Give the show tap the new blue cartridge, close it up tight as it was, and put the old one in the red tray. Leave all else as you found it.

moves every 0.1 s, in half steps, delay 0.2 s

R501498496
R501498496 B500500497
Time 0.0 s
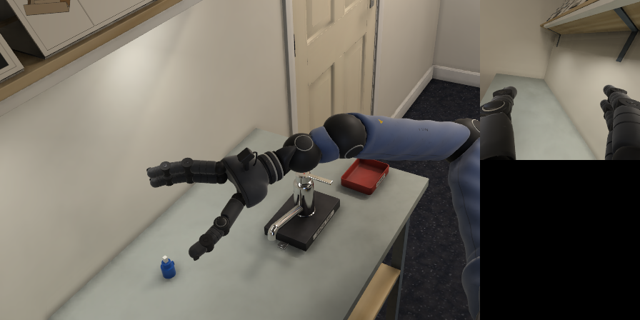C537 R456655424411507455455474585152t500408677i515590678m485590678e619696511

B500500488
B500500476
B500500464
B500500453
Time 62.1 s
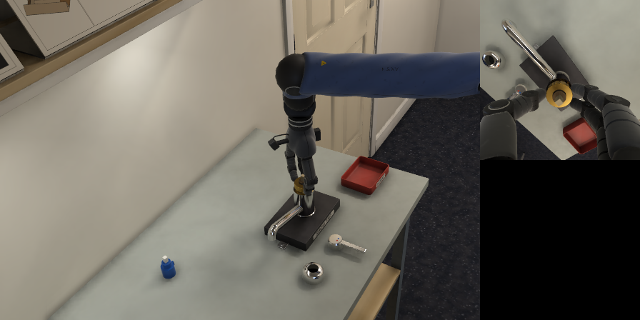C537 R518722519500600499476501597044t500463677i515529678m485529678e618631473

R501498496500470500500t500521494i500485495m500484495
R500496497502450501500t500523493i500482495m500482495
R500496497500430500500t500522493i500481494m500481494
R500496497500414500500e491482489
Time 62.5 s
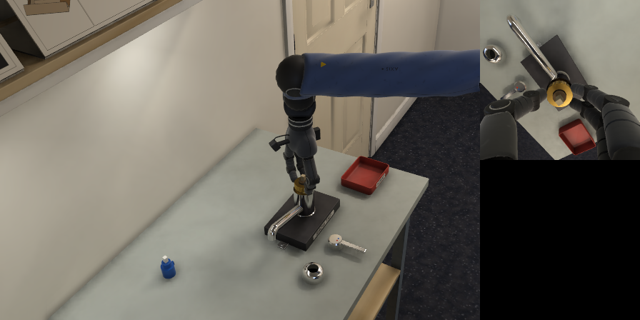C537 R518722519500600499465501594040t500466676i515528678m485528678e618628471

R500496497500406500500
R501496496500402500500t500523493
R500496497500400500500e488476482
R501496496500400500500
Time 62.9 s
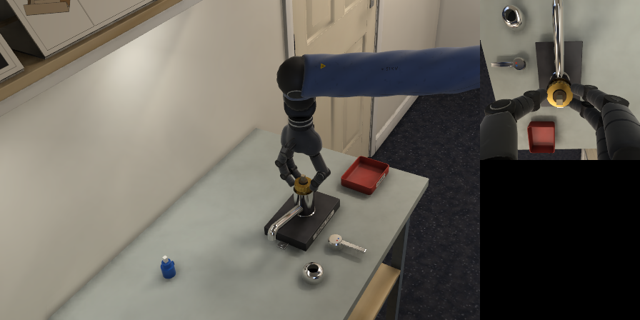C537 R518722519500600500417500556039t500466676i515528678m485527678e617624469

R502496497501400498500
R501496498500400500500e484474477
R502496497500400500500
R502494497500398500500
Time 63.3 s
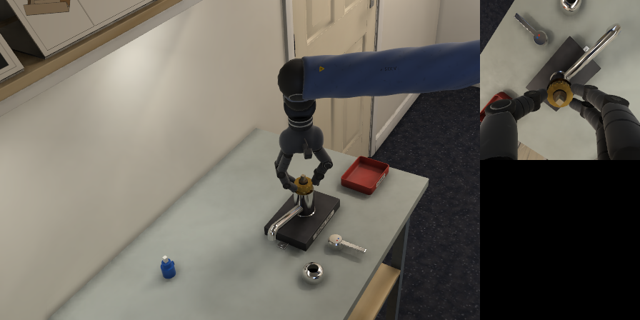C537 R518722519500600500402500482039t500467676i515528678m485528678e615618465

R501496498500400500500e481474475
R501494498502400501500
R502494497502400501500
R503494500500400500500e476474471
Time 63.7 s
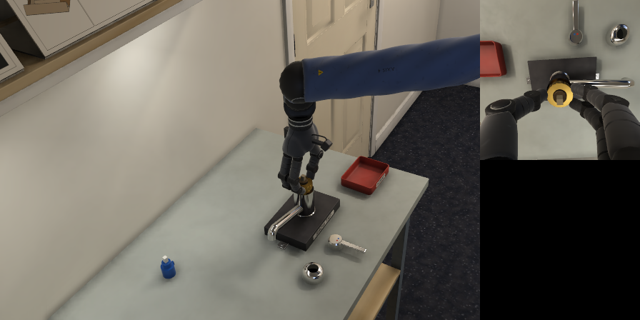C537 R517722519500600499442499419038t500467676i515528678m485528678e612611458

R503494500501400498500
R501494498503400500500
R503494500502400501500
R503494500500404500500
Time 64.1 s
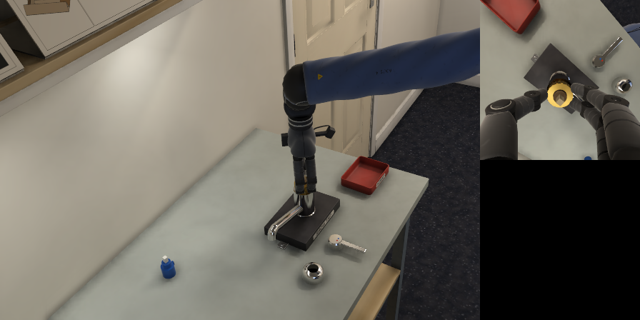C537 R517722518500600499515499401039t500467676i515528678m485528678e608604451

R503492500500408500500
R501492498500408500500
R503492500502408501500
R501490498502410501500
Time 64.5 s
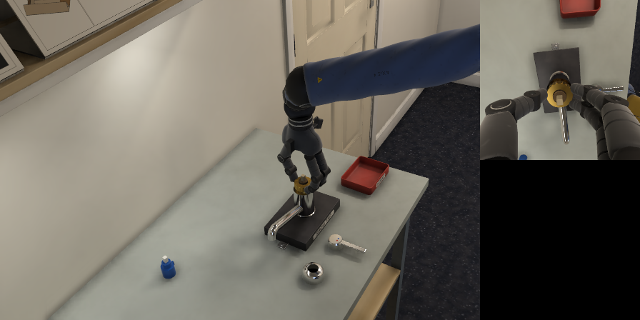C537 R518722518500600499578499437039t500467676i515528678m485528678e605600447

R501490498500410500500
R500490500500408500500
R500490500500408500500
R501490498502410501500
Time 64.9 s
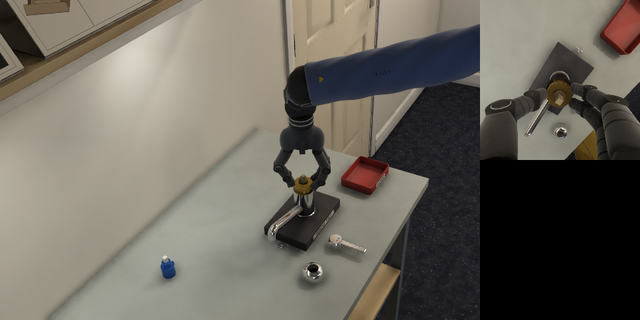C537 R518722518500600500600500502039t500466677i515527678m485527678e606600447

R501490498502410501500
R501490498500408500500
R498496499500408500500
R497500498500414500500
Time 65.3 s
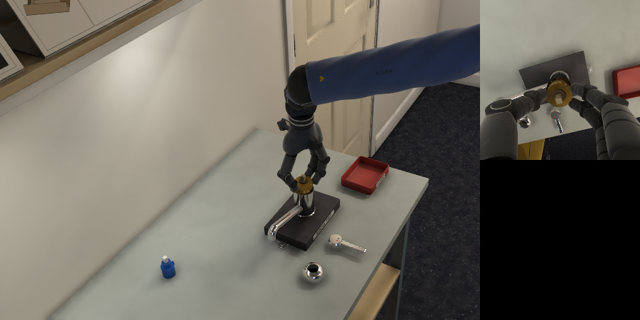C537 R518721519500600500575500566038t500466677i515527678m485527678e606600446

R498498496501448498500
R498496496501482498500
R500496497500498500500t500521493i500484495m500484495
Rt500516495i500488497m500488497
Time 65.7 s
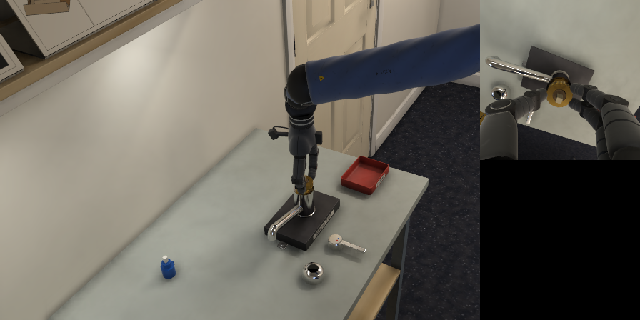C537 R518721519500600500527500596039t500466677i515527678m485527678e606600446

R500494497
R498486496
R500476497i500487496
R500460497
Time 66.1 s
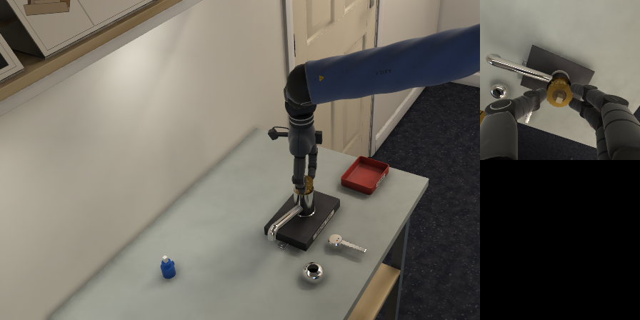C537 R518721519500600500526500597039t500466676i515528678m485527678e606600447

R500446497
R508446496t500518494i500485495m500485495
R520458492500502500500t500521494i500483495m500483495
R544484487500504500500t500523492i500482494m500481494
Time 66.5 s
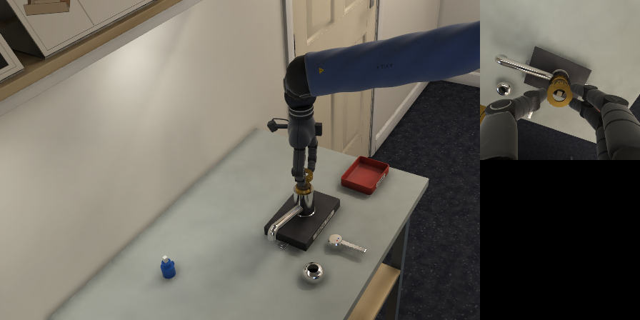C537 R518714519500600500526500596039t500466676i515528678m485528678e606597444

R564510481500504500500e562502516
R576534478500506500500e588524542
R581552478498506499500e602548564
R578564479498506499500t500520494i500483495m500483495e605568576
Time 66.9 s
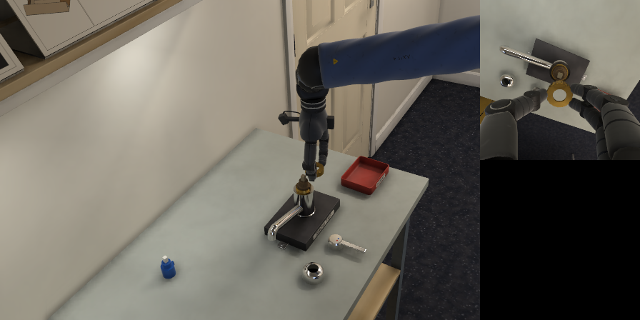C537 R527710516500600500528500596039t500466676i515528678m485527678e616595443

R571570479498506499500t500521493i500482494e599578574
R565576480500506497500t500522493m500482494e588584566
R557580481500506497500t500520494i500483495m500483495e573580556
R546580483498506499500t500522493i500481494m500481494
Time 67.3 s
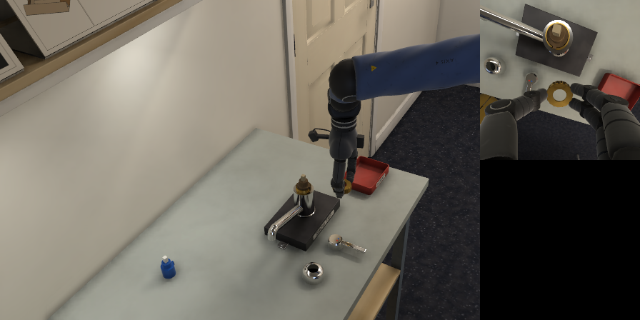C537 R545724513499600500533500594039t500466676i515528678m485527678e640607457

R534576487500504500500
R519568491500504500500e523554533
R508556496e515562538
R504540498t500520494i500483495m500483495e509548528
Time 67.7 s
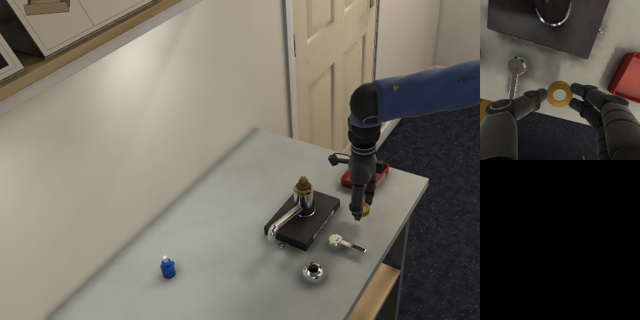C537 R556742510500600500537500593038t500466676i515527678m485527678e653621466

R502526497t500515496i500487496m500487496
R499510494t500516495i500486496m500486496
Rt500520494i500486496m500485496
Rt500522493i500483495m500482495
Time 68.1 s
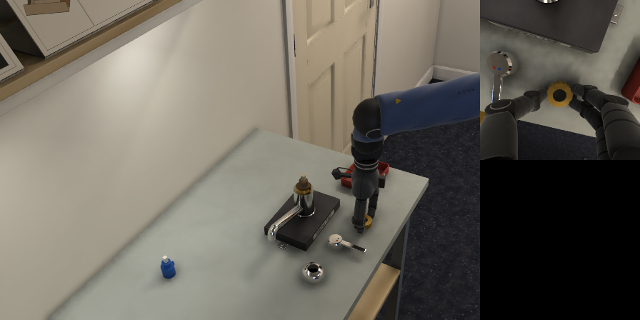C537 R557751510500600500538500592039t500466676i515527678m485527678e655630471

Rt500523492m500481494
Rt500517495i500487496m500486496
R500502497t500506499i500495499m500495499
R500498497t500499500i500501500m500501500
R500496497t500498500i500502500m500502500
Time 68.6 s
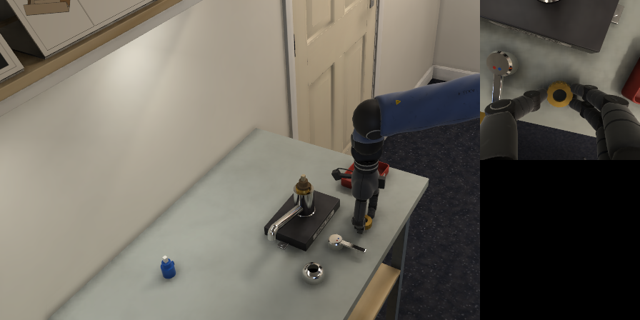C537 R557751509500600500538500592039t500466676i515528678m485528678e655630471

R500494500500502500500t500497500i500504500m500504500
R500492500t500497500i500505500m500505500
R500486497t500493500i500510500m500510500
R498472496t500495500i500508500
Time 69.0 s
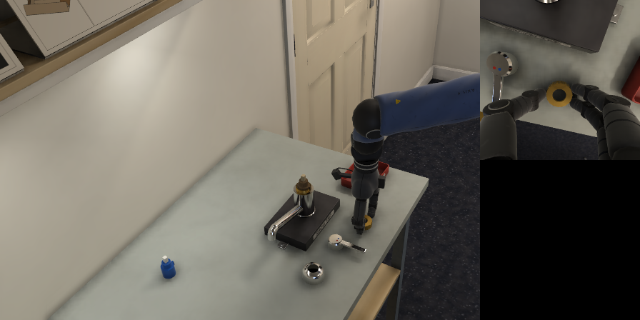C537 R557751510500600500539500592045t500463677i515530678m485530678e655630471

R495456497500504500500t500499500
R486440500500514500500t500501500m500502500
R472428505500524500500
R453422508501532498500
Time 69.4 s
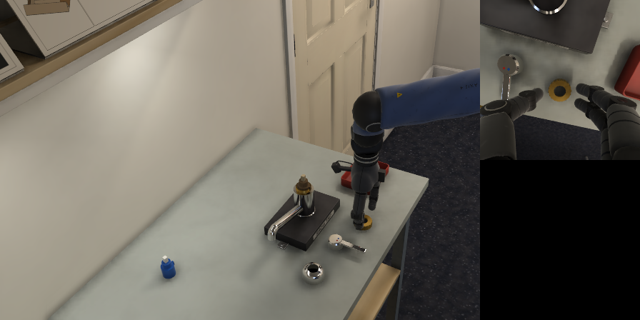C537 R556744510500600500541500591058t500458677i515539678m485539678e656627469

R440424512500534497500e435472491
R429428514500534500500e428474491
R426434515500534500500
R424440515501534498500
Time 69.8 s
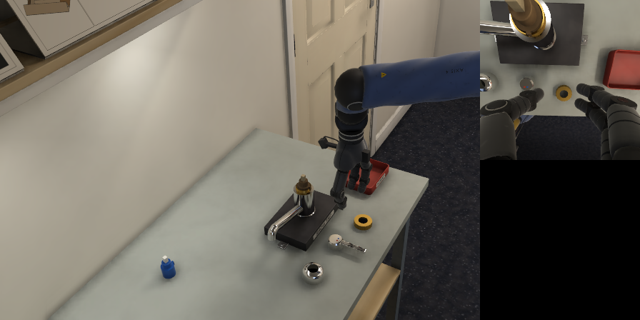C537 R546728512500600500562500579058t500459677i515539678m485539678e647621467

R422444514501534498500e409472480
R425452513502532501500e412470475
R433460512502528501500e424490486
R444478510502522501500
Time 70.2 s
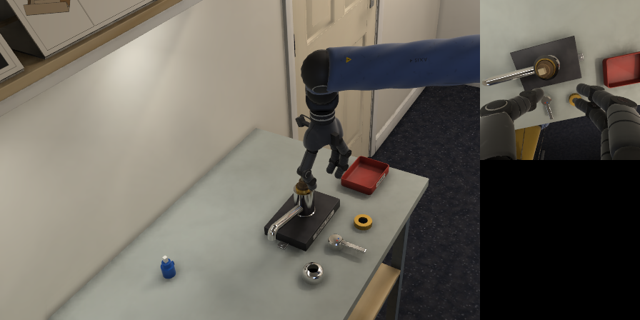C537 R529716516500600499580500560058t500459677i515539678m485539678e629615464

R455496508503516500500
R475518504503510500500
R491536499500504500500
R501536498
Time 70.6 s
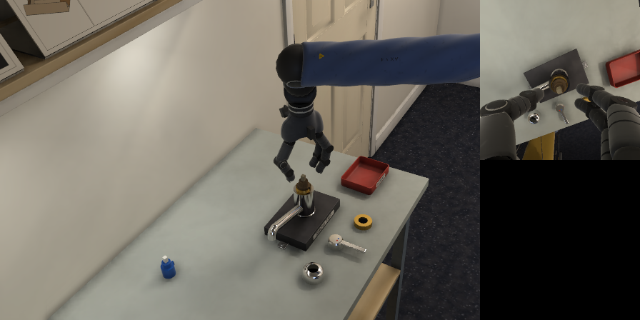C537 R517713518500600500588500547058t500459677i515539678m485539678e615614461

R501524496
R499510494
hold
hold
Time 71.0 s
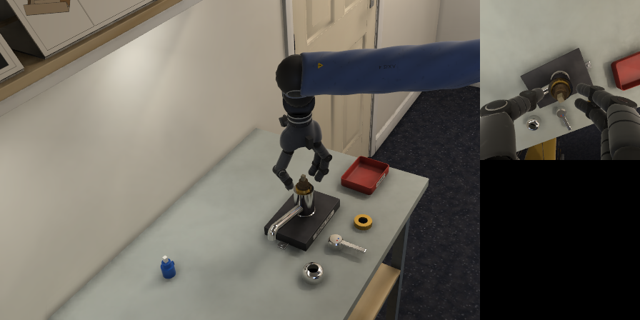C537 R517720518500600499589500546058t500459677i515539678m485539678e615618464

Rt500504500i500496500m500496500
Rt500505500i500495500m500495500
Rt500505500
Rt500505500i500495500m500495500
Rt500505500i500495500m500495500
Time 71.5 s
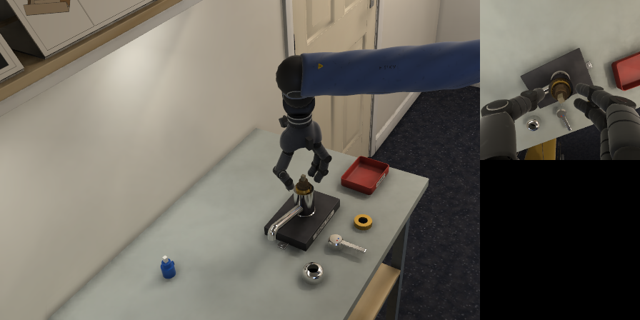C537 R517720518500600500589500546053t500462677i515537678m485537678e615618465

Rt500505500m500495500
Rt500505500i500496500m500495500
Rt500505500i500496500m500495500
Rt500505500i500496500m500496500
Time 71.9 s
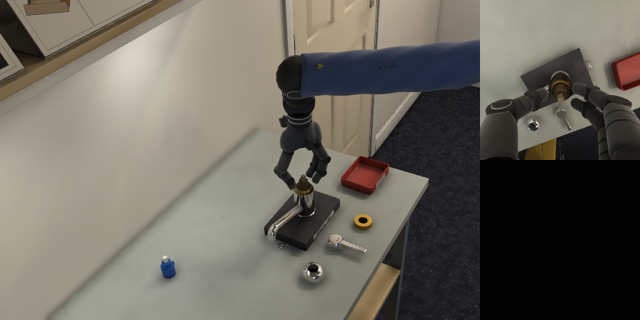C537 R517720518500600500589500546041t500468677i515531678m485531678e615618465

Rt500505500i500496500m500496500
Rt500505500i500496500m500496500
Rt500505500i500496500m500496500
Rt500505500i500496500m500496500
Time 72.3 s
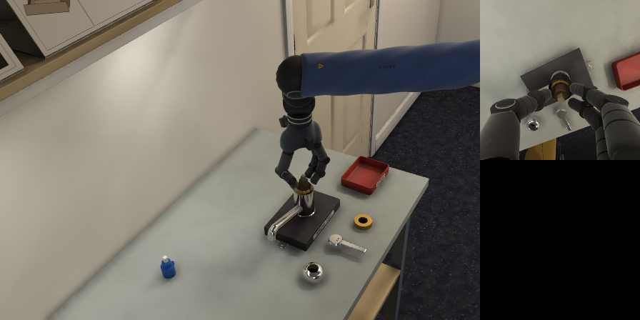C537 R517720518500600500589500546030t500474677i515527678m485526678e615618465

Rt500505500i500496500m500496500
Rt500505500i500496500m500496500
Rt500499500i500496500m500496500
R500498497t500499500i500496500m500496500
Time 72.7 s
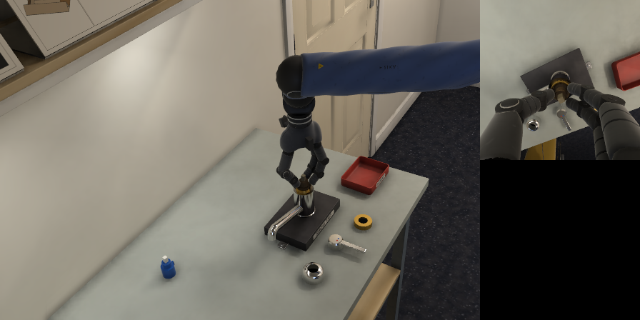C537 R517720518500600500589500546020t500479677i515522678m485521678e615618465

Ri500496500m500495500
Ri500496500m500500501
Ri500496500m500501500
Ri500501500m500499499
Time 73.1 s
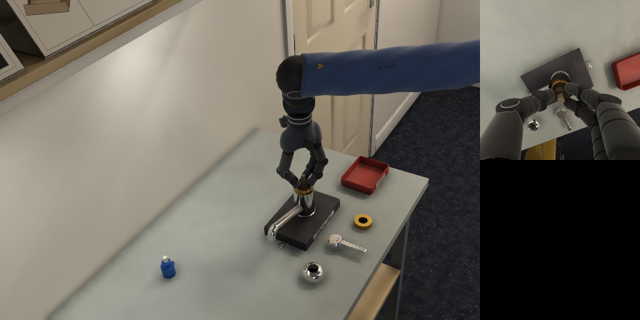C537 R517720518500600500589500546016t500479677i515518678m485518678e615618465

Rt500509497i500495498m500492497
Rt500516493i500490495m500487495
R500496497t500517493i500488495m500487495
R500486497i500488495m500487495
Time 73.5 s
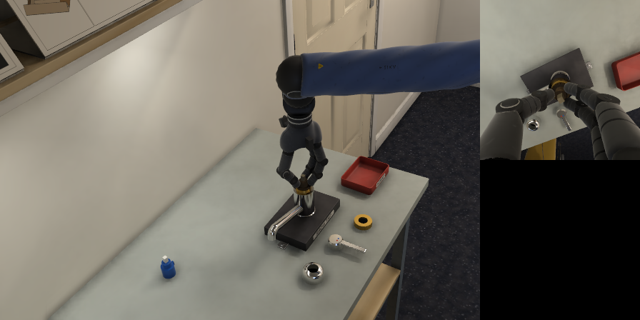C537 R517720518500600500589500546015t500480677i515516678m485517678e615618465

R500474497
R498468496t500516493i500487495m500487495
R500466497m500486495
R502462501500502500500t500519492i500486494m500485494
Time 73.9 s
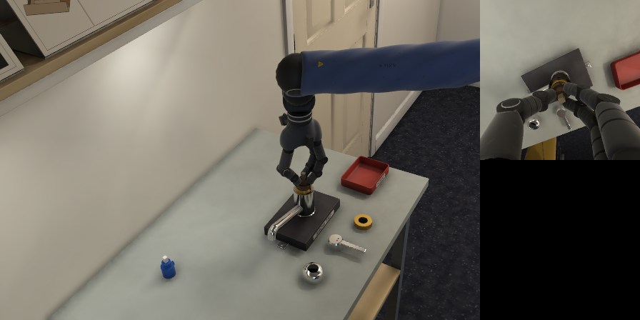C537 R517718518500600500589500546011t500482676i515515677m485516677e615617464

R508458506500504500500t500521491i500484494m500483494e490474479
R526464518500508500500m500483493e497470476
R544474531501512498500e512484489
R563490546501516498500i500484493e526506508
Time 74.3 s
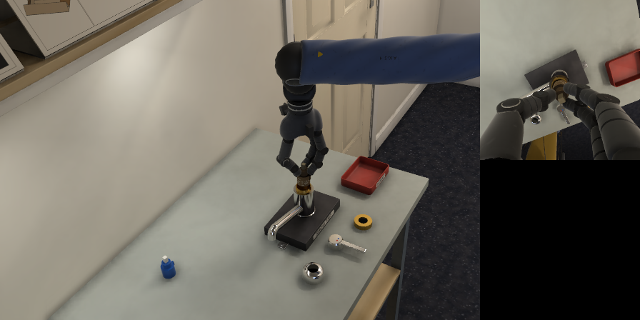C537 R518711519500600499589501545011t500482676i515515677m485516677e614613460

R572502558500518500500e535516517
R577512561500520500500
R576518558501520498500
R575526557501520498500
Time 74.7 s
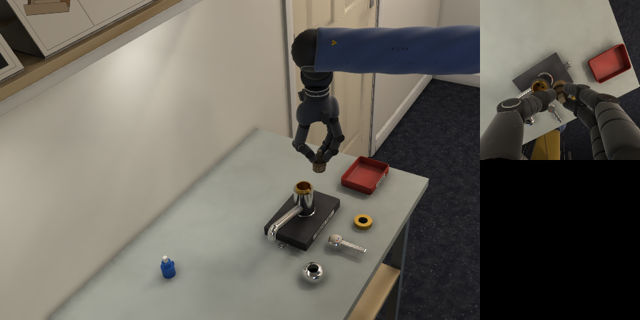C537 R531708529500600499594500534011t500482676i515515677m485515678e620611460

R573530556503520500500
R572538555503520500500
R568542553501518498500
R558546546500516500500
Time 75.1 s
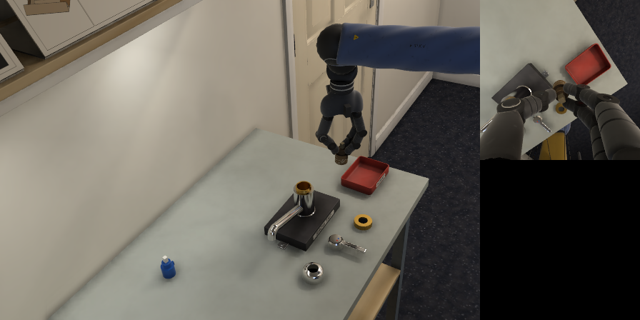C537 R548714543500600500598500519011t500482676i515515677m485515678e629617465

R548546536500516500500
R536546525503514500500
R523542516503510500500
R510532507501508498500
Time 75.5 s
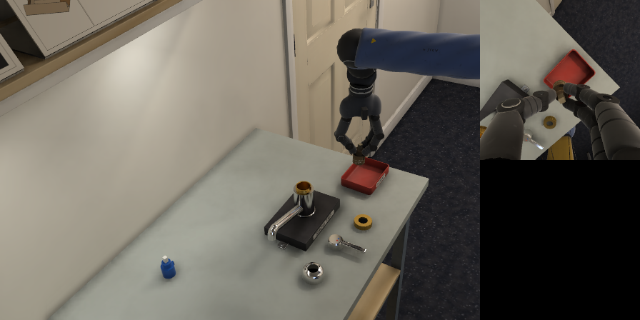C537 R561725554500600499600500506011t500482676i515515677m485515678e636624470

R504522501501506498500
R501510498
hold
hold
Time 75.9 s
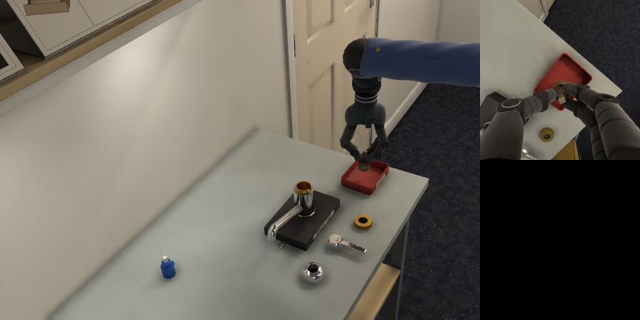C537 R565733557500600500600500500011t500482676i515515677m485515678e638629473

R498496496
hold
hold
hold
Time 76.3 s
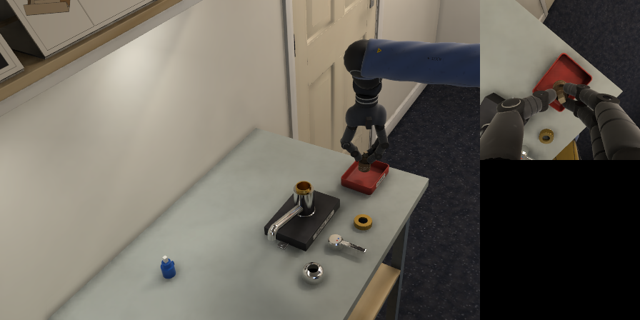C537 R565733557500600500600500499011t500482676i515515677m485515678e639629473

R498496496
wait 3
R500510497
R500526497
R500534497
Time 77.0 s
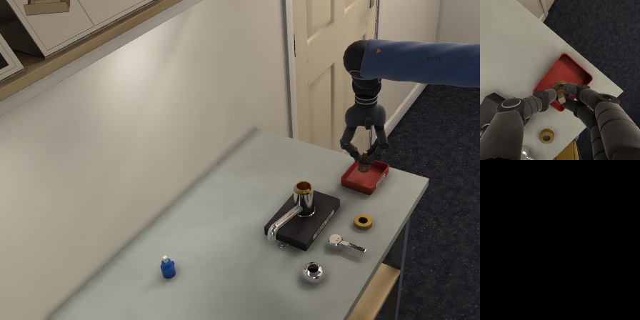C537 R565733557500600500600500499011t500482676i515515677m485515678e639629473

R500532497
R500524497
R498514496
R498504496
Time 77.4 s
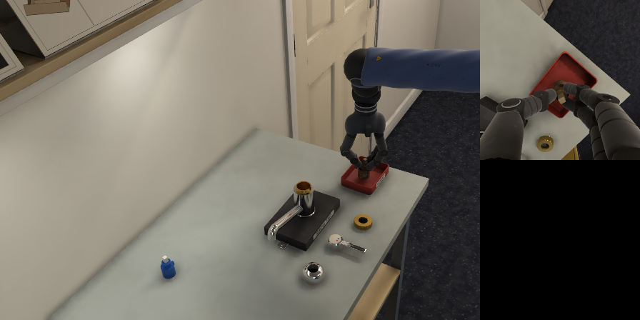C537 R565741557501600500600499499011t500482676i515515677m485515678e640633475

hold
hold
R500500497t500510496i500492497m500491497
R501496496t500501500i500499500m500500501
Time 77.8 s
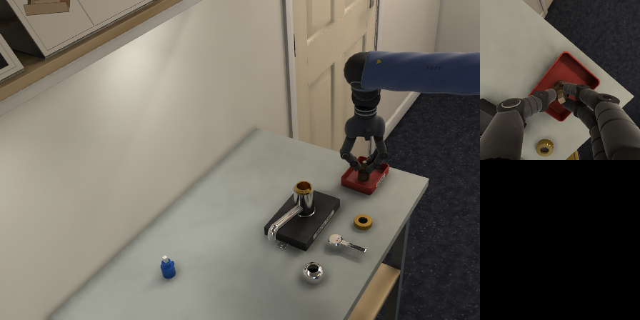C537 R565742557500600500600500499010t500482676i515515677m485515677e640634475

R501494496t500499500i500501500m500501500
R500494497t500498500i500503500m500503500
R500492497t500497499i500504499m500504499
R500486497t500492500i500509500m500510500
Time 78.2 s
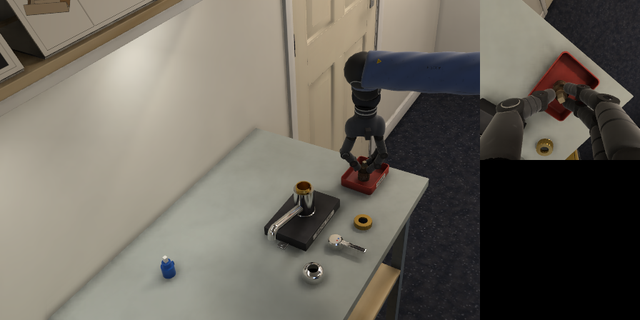C537 R565742557500600500600500499013t500480676i515516678m485516678e640634475

R500472497t500489500i500513500m500513500
R498458496t500492501i500510501m500510501
R496452495503498500500m500505500
R493452493507496500500
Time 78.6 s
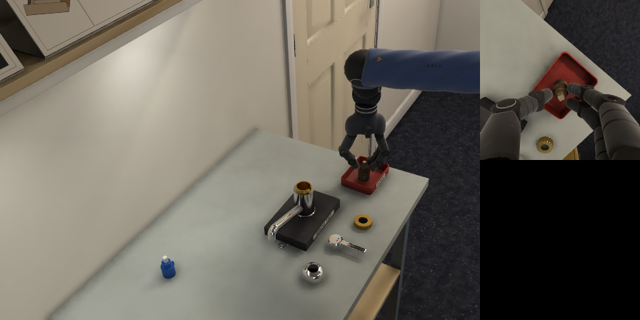C537 R565740557500600500600500499029t500473676i515524677m485525678e640632475

R483452486513490502500
R470450477519486501500
R456452465523484502500
R447456458528482502500
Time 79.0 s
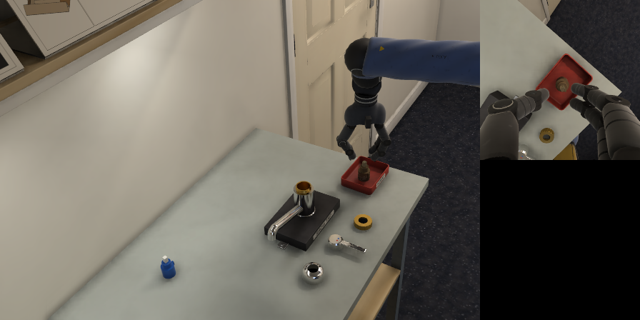C537 R563730555500600506600500503038t500469677i515529678m485530678e642627471

R443460456528480505500e530484485
R440464456527480507500e536504498
R440466456527480507500e532506500
R440470456527480507500e523498494
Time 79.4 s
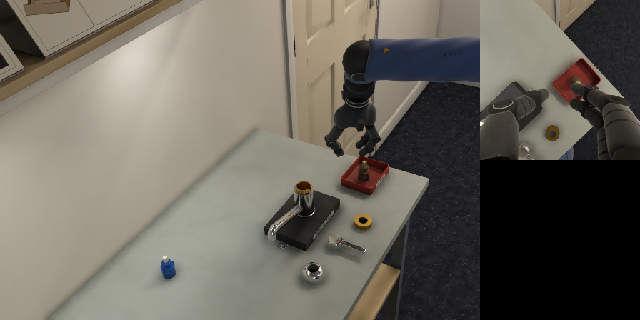C537 R552720548496597525599500517038t500469677i515529678m485530678e647620466

R438472452528480509500e520492489
R438474452526480511500e519492491
R438474452525480513500
R439478455525480513500
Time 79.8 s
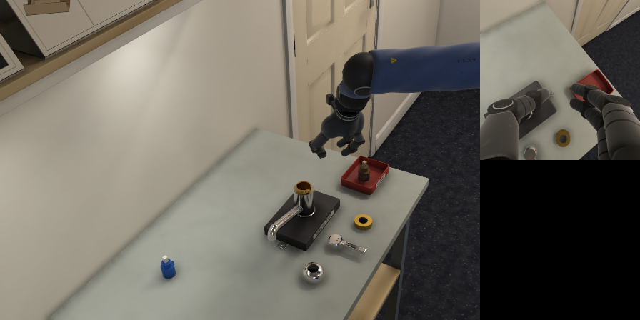C537 R539714539486589543595499531038t500469677i515529678m485530678e652618464

R440484456524480512500
R440484456522480513500
R448488459520482514500e510508502
R456494465518486513500
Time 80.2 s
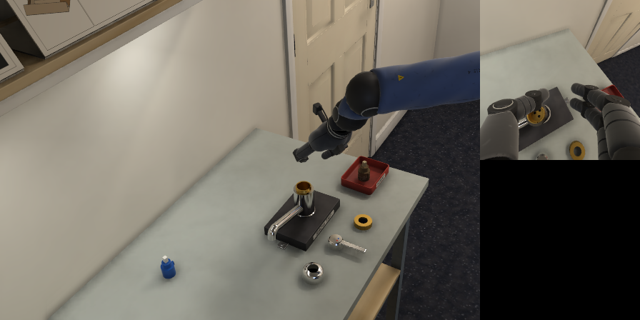C537 R525709530472578556589499545038t500469677i515529678m485530678e654617462

R465502473515488510500
R475508480510490507500
R486506488505494503500
hold
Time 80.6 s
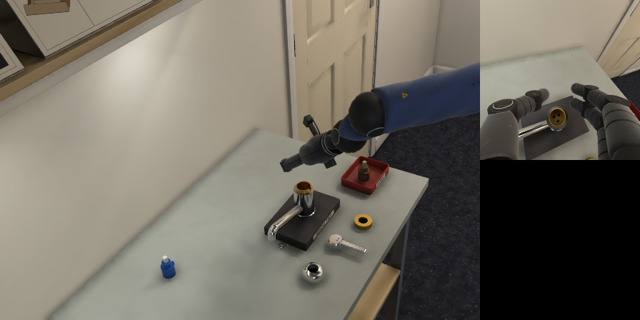C537 R515708523459567562584500555038t500469677i515529678m485530678e654618463

hold
hold
B500500501
B500500511
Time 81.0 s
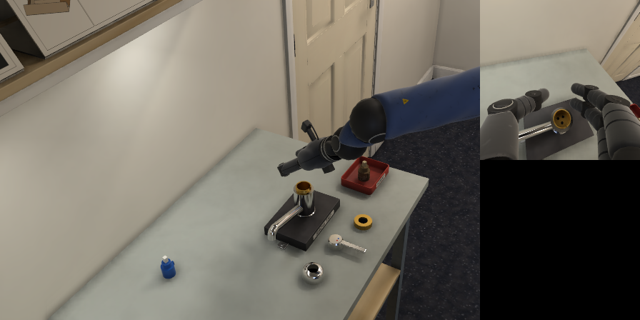C537 R513709522457565563582500557038t500469677i515529678m485530678e654619464

B500500528
R497498498 B500500543
B500500549
R500496497502500501500 B500500546
